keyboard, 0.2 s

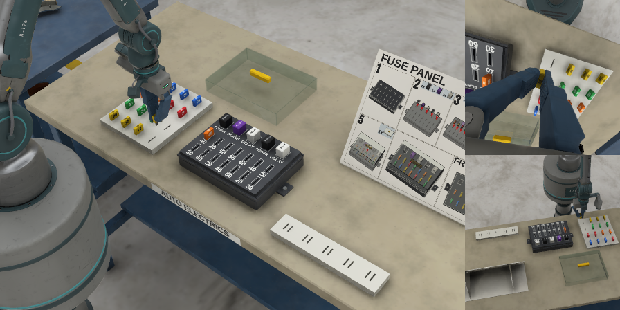R -288 1111 1298, -1 100 0, -76 -1 65, 8. Base. Camera 1221, -6 70 71, 100 8 0

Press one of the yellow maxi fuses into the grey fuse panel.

> d45 r6 s14 i1 j1 x8
